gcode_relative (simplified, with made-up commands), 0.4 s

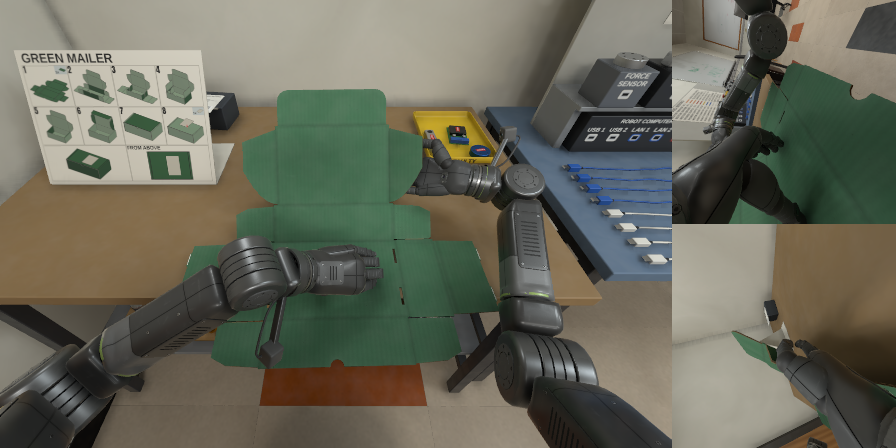R 634 -117 955, -14 85 51, 64 47 -61, 42, tips 57 91 68, 27 143 97, 4 153 102, -18 145 97, -35 124 85. L 465 -13 796, 58 -6 -81, 3 100 -5, 94, tips 11 9 124, 19 -101 125, 4 -99 125, -13 -102 122, -28 -100 104. Base. Head 0 37. Camera 162 0 1262, 69 0 -73, 0 -100 0

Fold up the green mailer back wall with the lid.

T1 G91 G1 X-47.5 Y-2.5 Z4.9 A-5.7 B-14.4 C10.3 S41.9
T1 M100 (thumb) -2.1 -0.1 0.0
T1 M100 (little) -8.0 3.5 -5.3
T2 G91 G1 X0.0 Y0.0 Z0.0 A0.0 B0.0 C0.0 S79.4
T2 M100 (thumb) 0.3 1.4 0.2
T2 M100 (index) -0.8 -0.1 0.2
